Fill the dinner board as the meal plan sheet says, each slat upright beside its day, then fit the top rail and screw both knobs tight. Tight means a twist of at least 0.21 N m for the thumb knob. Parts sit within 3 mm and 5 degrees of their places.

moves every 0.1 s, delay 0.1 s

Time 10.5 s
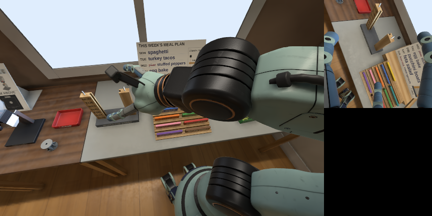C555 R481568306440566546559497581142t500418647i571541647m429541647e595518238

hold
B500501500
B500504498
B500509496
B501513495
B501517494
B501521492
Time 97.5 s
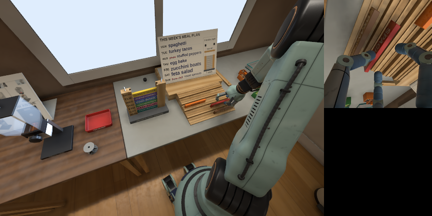C555 R598651369490596527467472590051t500486647i537522646m463522647e569524308

R501506504
R501513509
R501518510
R501518508
R501516503
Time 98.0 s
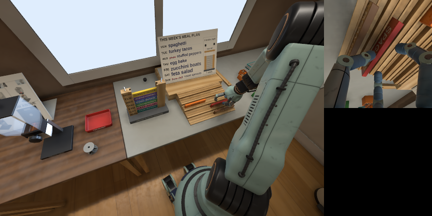C555 R599658373490596526467472590051t500486647i537522646m463522647e571529314

R500513501
R500508500
hold
hold
hold
Rt500515493i494496500m506496500
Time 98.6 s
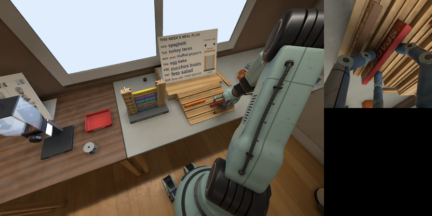C555 R599661373491596527467472590050t500487647i537521646m463522647e573532316

hold
Rt500514493
Rt500513493i495496501m505496500
Rt500513492i494494500m507493499
Ri494492499m507491498
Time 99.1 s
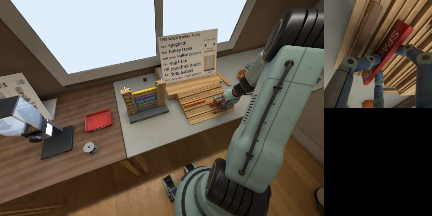C555 R599661373491596526467472590037t500498642i532521648m468521647e573532316

Ri493488498m506488498
Ri494487498m506487498
hold
hold
R500489500
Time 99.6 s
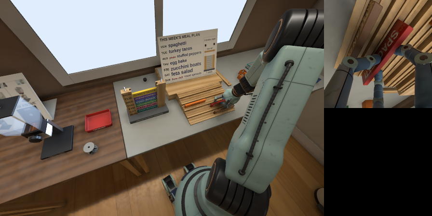C555 R599661373491596527467472590035t500497642i532519648m468520647e573532316

R499476500
R494464499
R486458497
R471462495
R458472493
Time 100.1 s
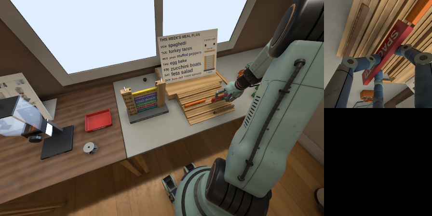C555 R592643372491596527467472590035t500497642i532519648m468519647e564521305

R452478492
R450481491
R450482491
R450481491
R449481491
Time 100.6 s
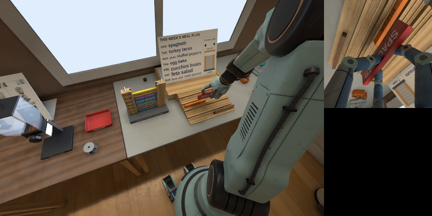C555 R565632367491596527467472590035t500497642i532519648m469519647e549512291

R450482491
R450481491
R450481491
R450481491
R450481491
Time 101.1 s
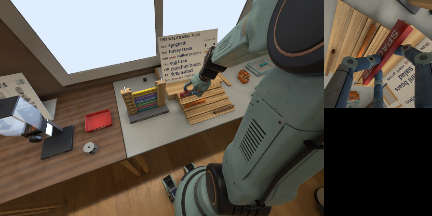C555 R536621361492596527467472590035t500497642i532519648m469519647e542507278

R449481491
R450481491
R449481492
R449482492
R449482491
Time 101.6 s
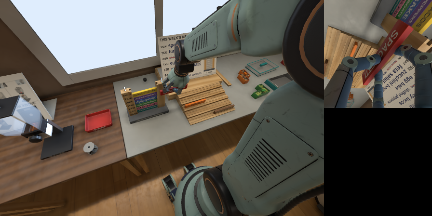C555 R511612357492596527467472590035t500497642i531519648m469519647e541506271

R450482491
R451483495
R453487500
R457493508
R463498515
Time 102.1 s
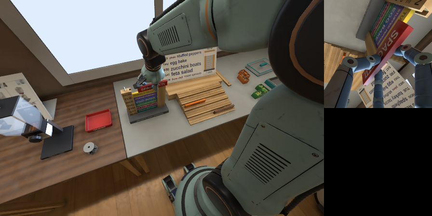C555 R485604356492596527467472590035t500497642i531519648m469519647e536507275

R474503515
R484505511
R493504506
R498501502500500501500
hold
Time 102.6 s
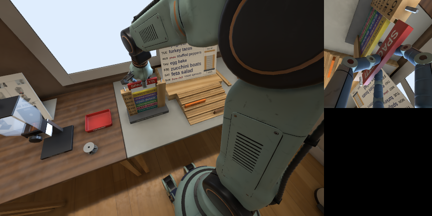C555 R477606361491596526467472590035t500497642i531519648m469519647e531510282

hold
R501502500
R502504500501500500500
R501505500
R500506500501500500500
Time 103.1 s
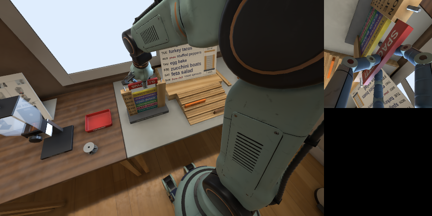C555 R478607361491596527467471590035t500497642i531519648m469519647e531510282

R500508500
R500508500
R500505500
hold
hold
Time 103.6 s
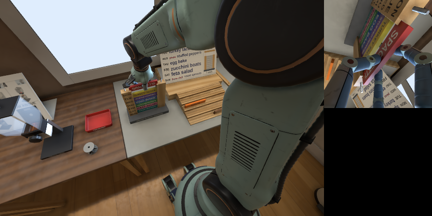C555 R478610361491596527467471590035t500497642i531519648m469519647e530510282

hold
R500506500
R500512500
R500513500
R500511500
R500506500
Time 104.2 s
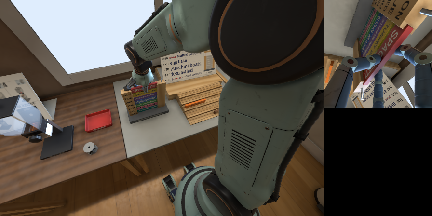C555 R478615361491596527467471590035t500497642i531519648m469519647e529511284

hold
hold
Rt500497499i508505500m492505500
Rt500494499i510506501m490506501
Ri510506501m490506501
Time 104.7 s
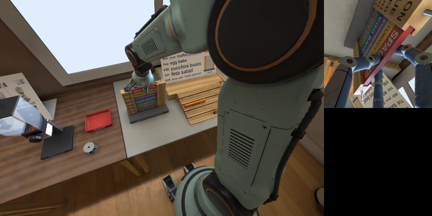C555 R478616361491596527467471590045t500494642i536522648m464523648e529511284

Rt500494499i511506500m489506500
Rt500490503i511505500m489505500
Rt500487504i510505499m490505499
Rt500490504i508504498m491504498
Ri506503498
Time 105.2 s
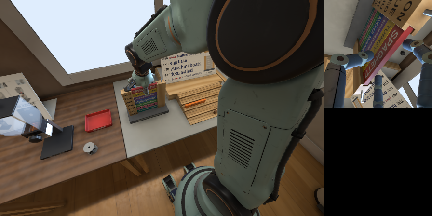C555 R478616361491596527467471590077t500480645i551530648m449530648e529511284

Rt500498502
Rt500499501
hold
hold
R500492500
R500484500
